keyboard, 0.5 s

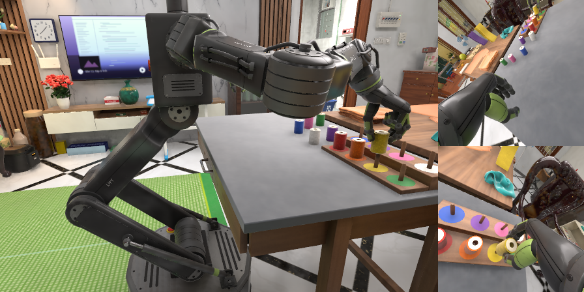R 412 201 613, 2 100 3, 99 -2 -12, 27, tips 15 25 124, 24 68 126, 6 66 125, -10 42 56, -22 42 51. L 94 153 1248, 8 100 -4, -86 9 50, 30, tips 15 -25 124, 21 -69 126, 4 -69 125, -12 -69 122, -28 -72 109. Base. Camera 1041, -1 33 94, 100 2 0

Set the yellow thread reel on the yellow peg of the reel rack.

R> f14 x15 thumb 1 0 0 index -1 -2 -1 ring 1 2 -1 L> x1
